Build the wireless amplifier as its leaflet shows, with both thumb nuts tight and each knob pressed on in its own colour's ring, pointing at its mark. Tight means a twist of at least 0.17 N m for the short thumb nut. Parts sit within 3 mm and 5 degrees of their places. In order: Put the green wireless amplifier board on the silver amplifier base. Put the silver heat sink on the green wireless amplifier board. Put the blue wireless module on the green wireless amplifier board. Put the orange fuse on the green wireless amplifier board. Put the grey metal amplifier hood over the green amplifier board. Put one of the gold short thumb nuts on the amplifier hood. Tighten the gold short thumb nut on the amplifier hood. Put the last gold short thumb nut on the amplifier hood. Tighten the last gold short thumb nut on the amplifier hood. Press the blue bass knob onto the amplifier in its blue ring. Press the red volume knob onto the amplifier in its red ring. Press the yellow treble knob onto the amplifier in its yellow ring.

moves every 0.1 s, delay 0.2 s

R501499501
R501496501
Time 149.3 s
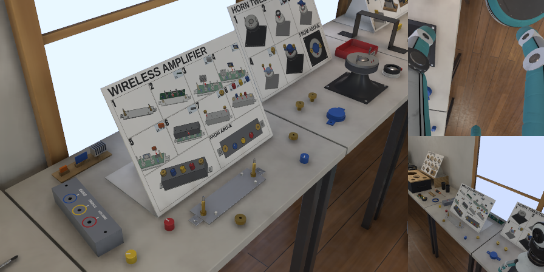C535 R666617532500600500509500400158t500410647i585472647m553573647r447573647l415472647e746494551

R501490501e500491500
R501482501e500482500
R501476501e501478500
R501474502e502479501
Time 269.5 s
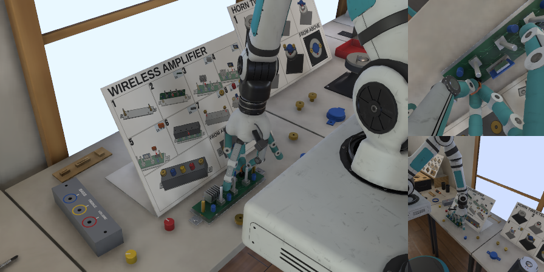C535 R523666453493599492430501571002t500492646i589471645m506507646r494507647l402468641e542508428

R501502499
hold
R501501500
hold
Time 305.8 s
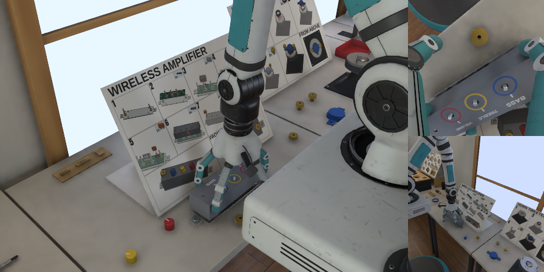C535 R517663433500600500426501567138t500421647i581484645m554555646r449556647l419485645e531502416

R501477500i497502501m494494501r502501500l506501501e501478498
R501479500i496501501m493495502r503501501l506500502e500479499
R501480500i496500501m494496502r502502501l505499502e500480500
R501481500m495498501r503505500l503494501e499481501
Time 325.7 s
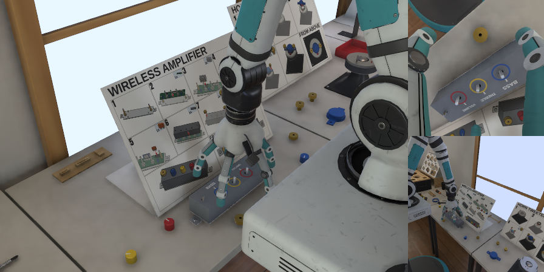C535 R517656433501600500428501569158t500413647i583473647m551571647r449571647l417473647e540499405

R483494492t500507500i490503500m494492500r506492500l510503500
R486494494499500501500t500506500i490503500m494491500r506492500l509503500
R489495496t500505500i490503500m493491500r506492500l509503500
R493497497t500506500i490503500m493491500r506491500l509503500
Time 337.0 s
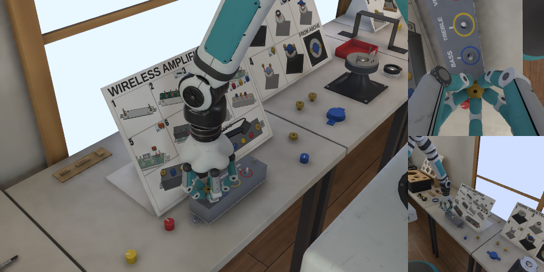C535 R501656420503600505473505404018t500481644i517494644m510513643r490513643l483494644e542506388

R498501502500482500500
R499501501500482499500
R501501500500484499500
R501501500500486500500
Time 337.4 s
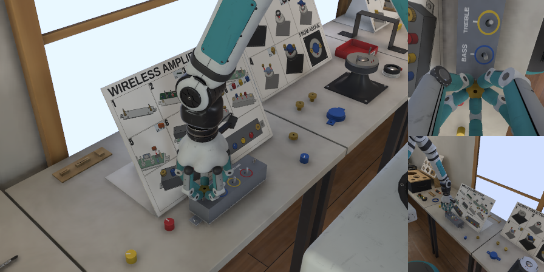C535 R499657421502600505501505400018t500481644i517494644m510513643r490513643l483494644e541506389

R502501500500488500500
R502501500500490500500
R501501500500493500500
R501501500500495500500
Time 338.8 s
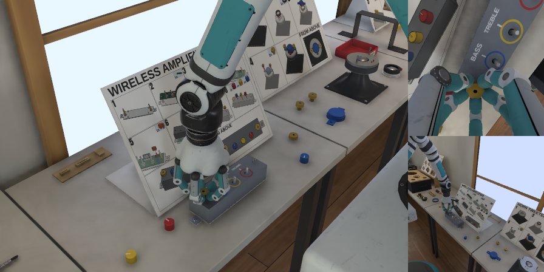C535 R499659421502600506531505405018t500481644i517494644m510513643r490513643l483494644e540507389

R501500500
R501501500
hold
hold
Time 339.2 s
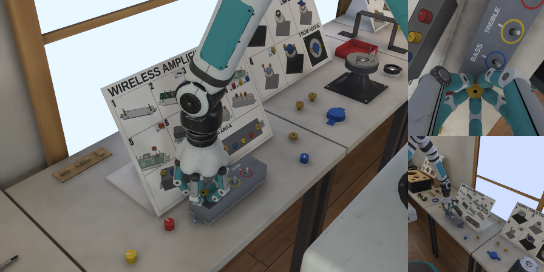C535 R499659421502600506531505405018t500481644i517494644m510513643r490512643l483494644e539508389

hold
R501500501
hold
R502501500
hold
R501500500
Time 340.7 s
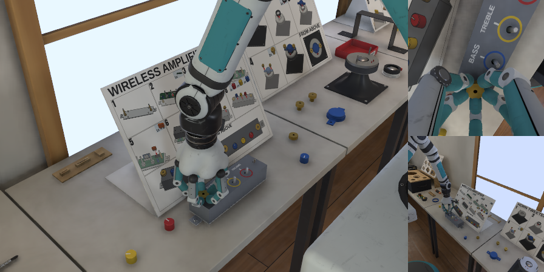C535 R499661421503600506522505403018t500481644i517494644m510513643r490513643l483494643e538509390

R501500501500519501500
R501500501500519500500
R501500500500519500500
R501500500500519500500
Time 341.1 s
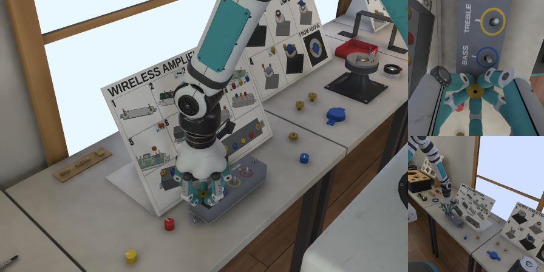C535 R499661421503600505499505400018t500481644i517494644m510513643r490513643l483494643e538509390

R501500501500519500500
R501500501500519500500
R501500500500519500500
R501500500500519501500
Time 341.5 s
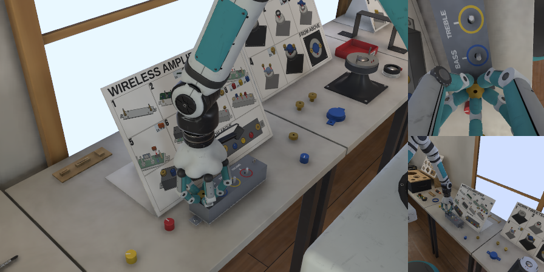C535 R499661421505600504466505406018t500481644i517494644m510513643r490513643l483494643e537510391

R501500501500519501500
R501500501500519500500
R501500500500518500500
R501500500500518500500
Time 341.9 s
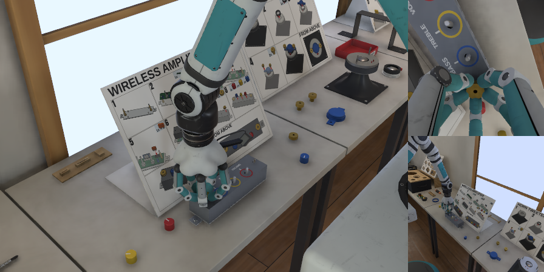C535 R499661421505600503443505418018t500481644i517494644m510513643r490513643l483494643e537510391

R501500501500519501500i480509486m492485490r511485489l519502489
R501500501500519501500
R501500501500519500500
R501500501500519500500
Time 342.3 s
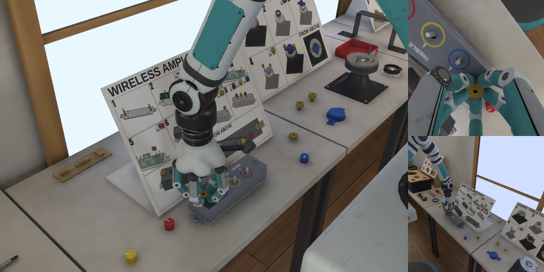C535 R499661422506600501420505440018t500481644i517494644m510513643r490513643l483494643e537510392

R501500500500519501500
R501500500500519501500
R501500500500519500500
R501500500500519500500
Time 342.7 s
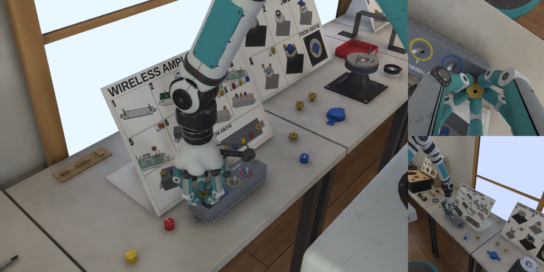C535 R499661422506600499406505466018t500481644i517494644m510513643r490513643l483494643e537510392

R501500500500519501500
R501500500500518501500
R501500500499518500500
R501500500499519500500
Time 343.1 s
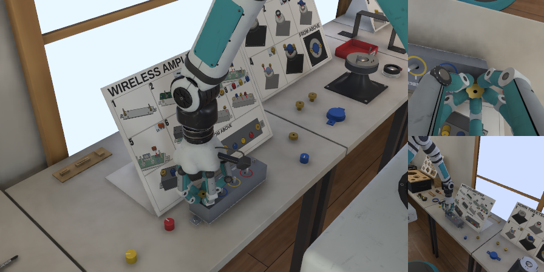C535 R499661422505600498400505495018t500481644i517494644m510513643r490513643l483494643e538510393

R501500500500517500500
R501500500500513501500
R501500500500507501500
hold
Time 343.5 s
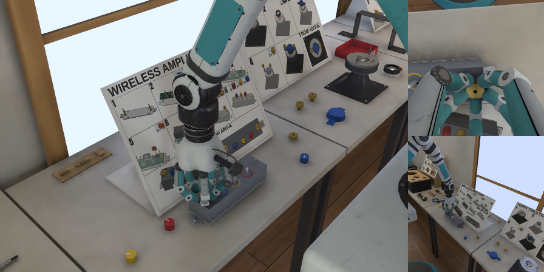C535 R499661422504600496403505522018t500481644i517494644m510513643r490513643l483494643e538511393

R501500500
R501500500500500500500
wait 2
R501500500500504500500
R501500500500509500500
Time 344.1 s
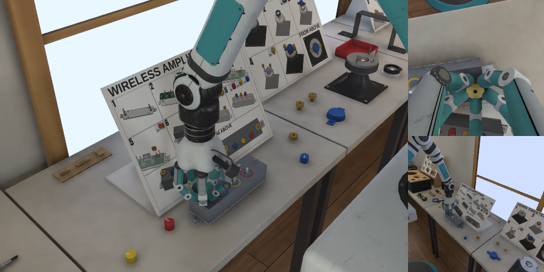C535 R499661422504600496404505528018t500481644i517494644m510513643r490513643l483494643e538510393

R501500500500513501500
R501500500500517501500
R501500500500518500500
R501500500500518500500
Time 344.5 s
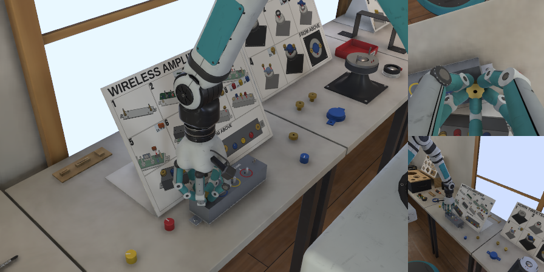C535 R499661422503600495408505540018t500481644i517494644m510513643r490513643l483494643e538510394

R501500500500519500500
R501500500500519501500
R501500500500519501500
R501500500500519500500
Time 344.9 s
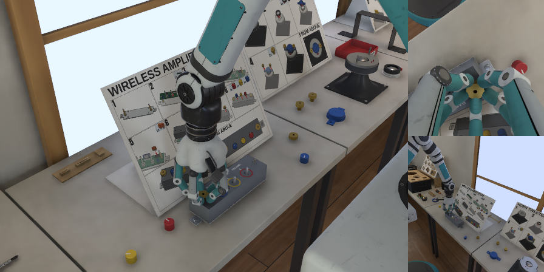C535 R499661422502600495421505561018t500481644i517494644m510513643r490513643l483494643e539510394

R501500500500519500500
R501500500500519501500
R501500500500519501500
R501500500501518500500t500515491i480510486m491485490r510484489
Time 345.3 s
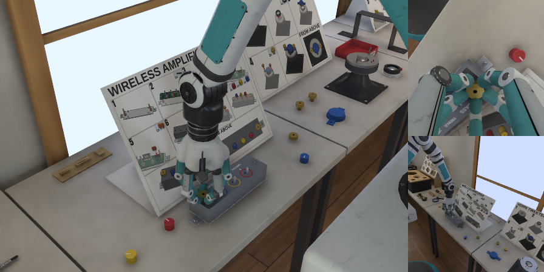C535 R499661422500600494445505584018t500481644i517494644m510513643r490513643l483494643e539510394

R501500500501518500500
R501500500500519500500
R502500500500519501500
R502500500500519501500
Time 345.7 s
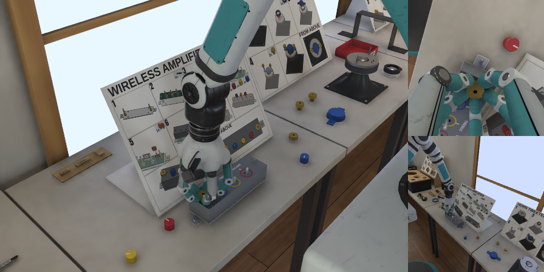C535 R499661422499600495467504594018t500481644i517494644m510513643r490512644l483494643e540510394

R501500500500519500500r512485488
R501500500500519500500
R501500500500519501500
R501500500500519501500
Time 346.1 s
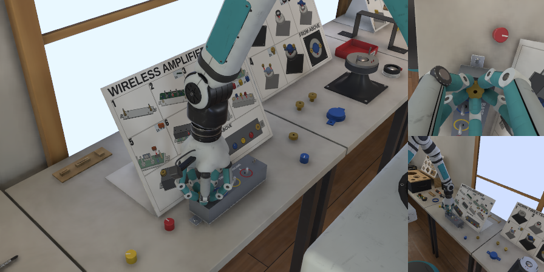C535 R499661422497600495496504600018t500481644i517495644m509513643r489512644l483494644e540509394

R501500500500518500500
R501500500500518500500
R501500500500519500500
R501500500500519500500
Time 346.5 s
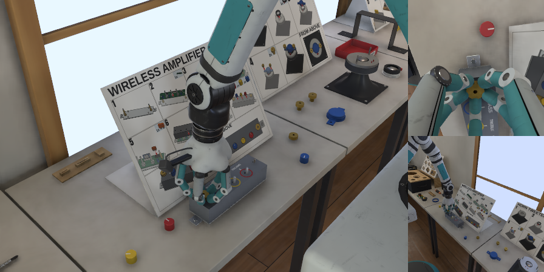C535 R499661422495600496525505597018t500481644i517495644m509513643r490513644l483494644e541509393

R501500500500518501500t500514492i480508486m493484490l519504489
R501500500501519501500
R501500500501519500500
R501500500500519500500
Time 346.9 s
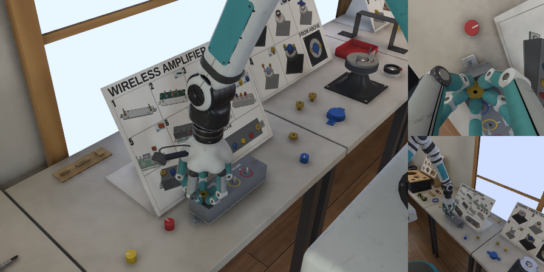C535 R499661422495600498552505586018t500482644i517495644m509513643r490513644l483494644e541509393

R501500500500519501500
R501500500500518501500
R501500500500518500500
R501500500500519500500
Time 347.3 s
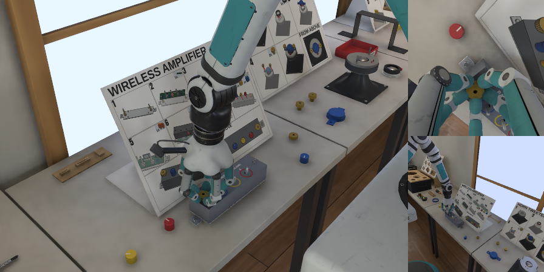C535 R499661422494600500577505564018t500481644i517494644m510513643r490513644l483494644e541508392

R501500500500519500500
R501500500500518500500
R501500500501518500500
R501500500501519501500
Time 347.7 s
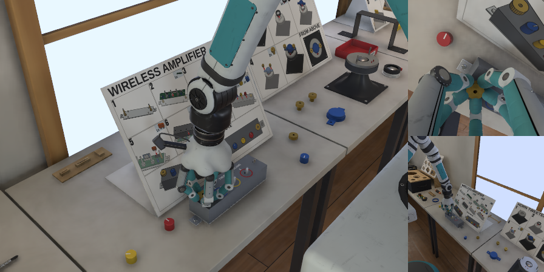C535 R499661422494600501592505540018t500481644i517494644m510513643r490513644l483494644e541508392

R501500500500519501500
R501500500500518500500
R501500500500515500500
R501500500500512500500
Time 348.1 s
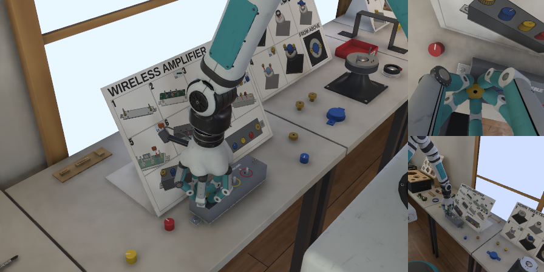C535 R499661422495600503599505515018t500481644i517494644m510513643r490513644l483494644e541508391

R501500500500507500500
hold
hold
Rt500511494i484506490m494488493r509488491l515502492
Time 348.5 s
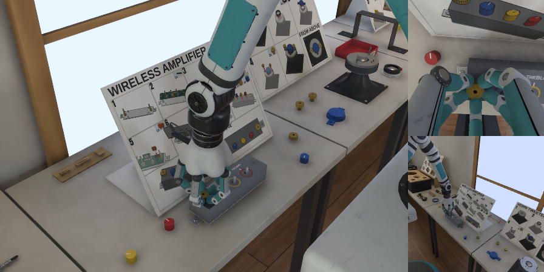C535 R499661421496600504600504494018t500481644i517494644m510513643r490513644l483494644e540508391

Rt500504498i494502497m498496498r503496497l505501498
Rt500499500i501500500m501500500r499500500l499500500
hold
Rt500499500m500500499r500501500
Rt500499500i501500500m500501500r500501500l500499500
Rt500497500i502499500m502502500r499502500l498499500
Rt500496500i504499500m503503500r497503500l496498500
Rt500497500r498503500l496498500
Rt500498501i504499501m503504501r497504501l496499501
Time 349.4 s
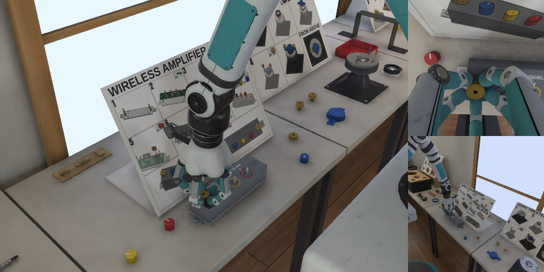C535 R499661421496600504600504494025t500478645i520493644m512516644r489515644l480494644e540508391

Rt500497501i504499502m503504502r497504502l496499502
R501499501499500499500m503504502
R500498501498500498500m502504502
R500498500498500498500i501500500
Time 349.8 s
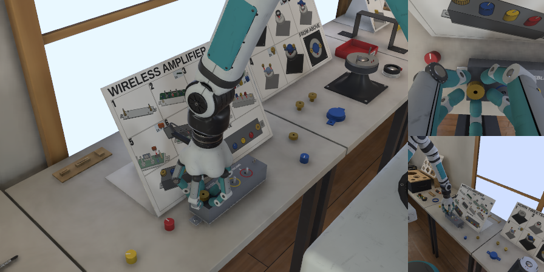C535 R499661421496600504600504494034t500474645i524492645m514519645r485520645l476492645e540508391

R500499500498500498500r500501500
R501499500498500498500i501500500r499501500l499500500
hold
Rt500499500r499502500
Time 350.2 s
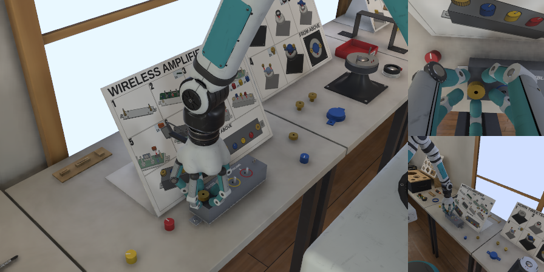C535 R499661421499600501600501493037t500473646i525492646m516522646r484521646l475492646e539509392

Rt500498501i501499501l499500501
Rt500500501i500500501m500499501r500500501l500500501
R502498500t500499500m500499500r500500501
R502496500500498500500t500504499i494502498m496495498r504495498l506502498
R502497500500489500500t500509496i487504494m492489494r508489494l513504494
R501499500500478500500t500513495i482506491m489485491r511485491l517506491
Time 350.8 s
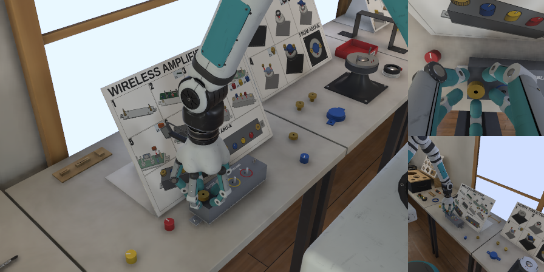C535 R499660422500600500600500493040t500472646i526491647m516522647r483523646l473491647e539509392

R501499500500465500500t500499502i503499502m502503502r498502502l497499502
R501499500500454500500t500496502i502499502m502503502r497504503l497499502
R501499499500450500500t500499500i497500499m499498499r501500500l503501499
R501499500500450500500t500498501i504498502m503504502r498504502l496499502
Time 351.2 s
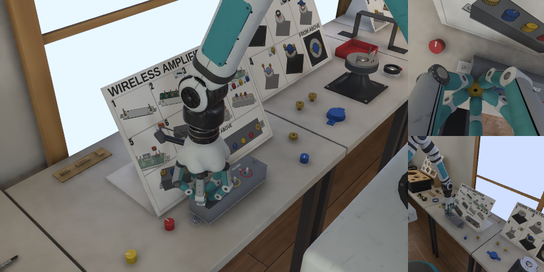C535 R499660422500600500596500526021t500480644i518495643m510515643r489514643l482494643e540508391

R501499500500450500500
R501499500500449500500i506498503m504505503
R501499500500449500500i503499501m502502501
R501499500499450500500i501500500
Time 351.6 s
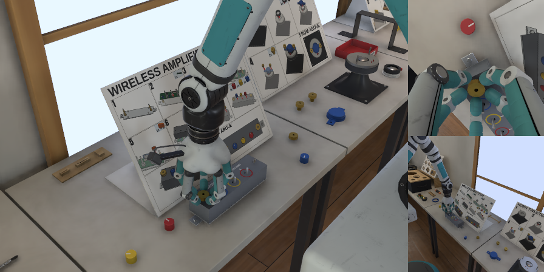C535 R499660421500600500559499581029t500476646i521493645m512518645r487518645l480493645e540508391

R501499500499450500500
R501500500500449500500
R501500500500449500500
R501499500500450500500
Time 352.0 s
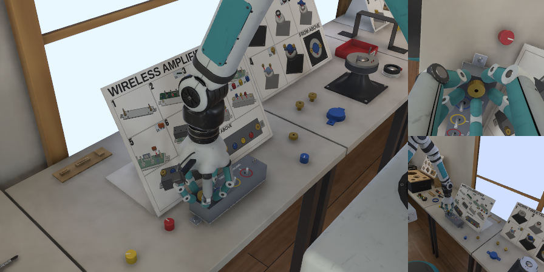C535 R499660421500600500475500597035t500475647i524492647m515521647r485520646l476492647e540508391

R502499501500450500500
R502499500500449500500
R501499500500449500500
R501499500500450500500
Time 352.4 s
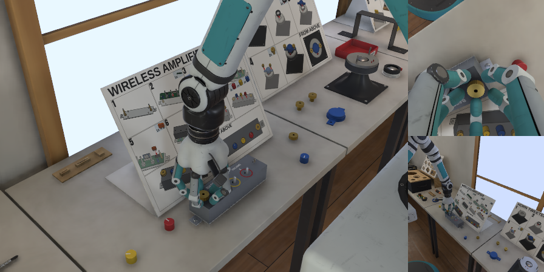C535 R499660422500600500414500551035t500475647i524492647m515521647r485520646l476492647e540508392

R501499500500450500500
R501499500500449500500
R501499500501449500500
R501499500501450500500
